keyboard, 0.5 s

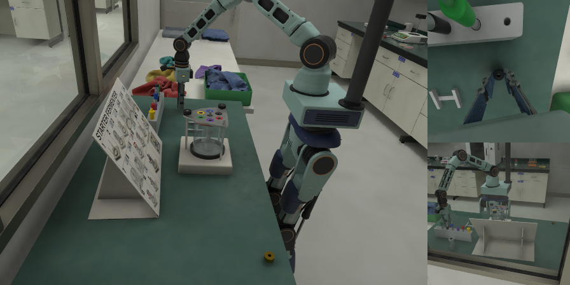R -113 603 1392, 0 100 0, -23 0 97, 26. Base. Camera 642, 4 50 87, 100 -8 0

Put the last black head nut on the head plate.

> d17 r87 s37 q18 x26
